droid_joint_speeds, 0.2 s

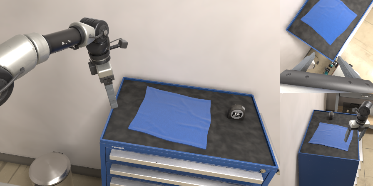R joints -41 16 27 83 -13 73 44, 289 457 1138, 16 13 -98, 43 -90 -5, 98. Torso joints 143. Camera 473 -273 1721, -8 79 -60, 99 15 6

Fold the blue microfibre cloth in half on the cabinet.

[0.24, 0.25, -0.07, -0.18, -0.07, -0.20, -0.62, 0.26, 0.000]
